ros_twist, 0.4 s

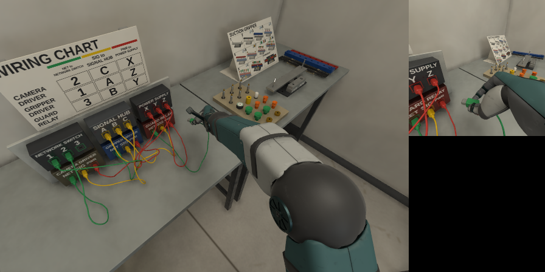R 297 704 155, -31 58 -75, 89 46 -1, 1, tips 15 37 124, 16 61 126, 7 45 63. Base. Head 53 49. Camera -11 235 698, 40 52 -75, 79 -61 0

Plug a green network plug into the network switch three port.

twist: {linear: {x: 0.000, y: 0.000, z: 0.000}, angular: {x: 0.00, y: 0.00, z: 0.00}}
gripper: {position: 0.000}
thumb: {thumb_x: 0.000, thumb_y: 0.000, thumb_z: 0.000}
index: {index_x: 0.000, index_y: 0.000, index_z: 0.000}
middle: {middle_x: 0.000, middle_y: 0.000, middle_z: 0.000}
cmd_vel: {linear: {x: -0.142, y: 0.004}, angular: {z: -0.140}}
head: {pan: 0.00, tilt: 0.00}
